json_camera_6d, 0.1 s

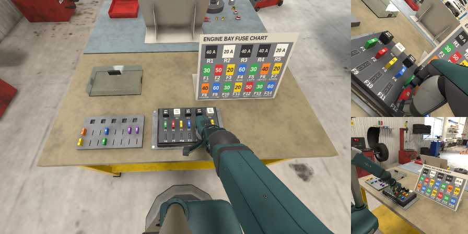R 95 66 571, 2 47 88, -7 -88 47, 13, tips 16 28 124, 15 66 125, 6 45 62. Base. Head 88 62. Camera 613, 0 -47 -88
{"arm": {"position": [0.095, 0.066, 0.571], "rotation": [-0.998, 0.069, -0.013, -0.067, -0.882, 0.467], "gripper": 0.013, "thumb": [0.016, 0.028, 0.124], "index": [0.015, 0.066, 0.125], "middle": [0.006, 0.045, 0.062]}, "base": [0.000, 0.000, 0.000], "head": [1.536, 1.082]}

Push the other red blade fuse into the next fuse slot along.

{"arm": {"position": [0.095, 0.068, 0.574], "rotation": [-0.997, 0.071, -0.011, -0.068, -0.882, 0.467], "gripper": 0.000, "thumb": [0.018, 0.044, 0.119], "index": [0.017, 0.050, 0.120], "middle": [0.006, 0.045, 0.062]}, "base": [0.000, 0.000, 0.000], "head": [1.535, 1.082]}
